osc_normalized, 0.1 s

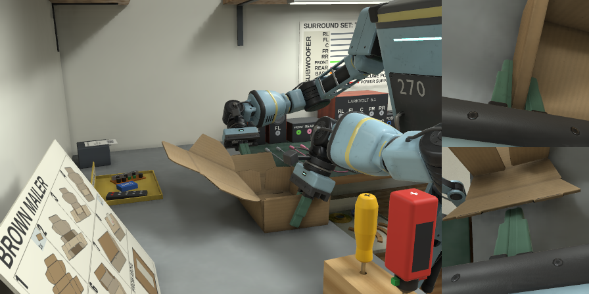R 429 -353 883, 3 81 -59, 100 -4 0, 0. L 444 14 843, 42 -2 -91, -4 -100 0, 9. Base. Camera 819 807 1230, -25 -94 -24, -96 26 -3

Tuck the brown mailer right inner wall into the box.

[-0.002, 0.018, -0.004, 0.000, 0.000, 0.000, 0.99, 0.000, 0.000, 0.000, 0.000, 0.000, 0.000, 0.93, 0.000, 0.000, 0.000]
